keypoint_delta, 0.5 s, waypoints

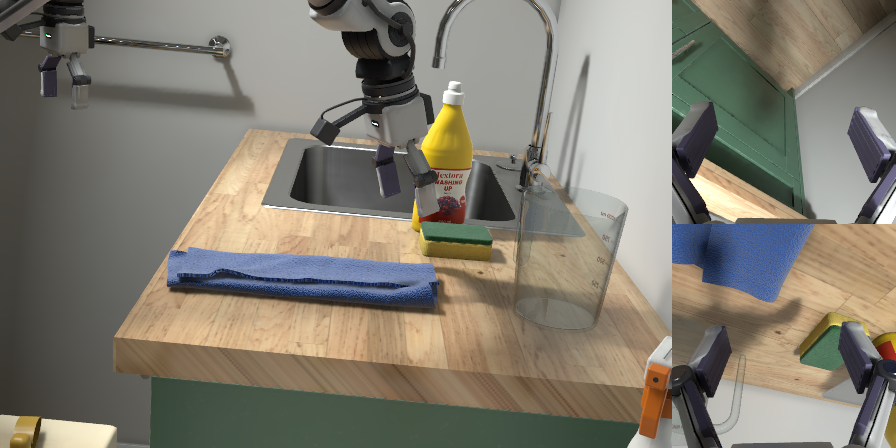R 118 310 1083, 27 96 9, -43 4 90, 82. L -425 305 1474, 0 100 0, -68 0 74, 96. Camera 412, 3 31 95, 100 -9 0

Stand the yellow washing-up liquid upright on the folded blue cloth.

R464498548510487477584479497 L500500500500500500500500500
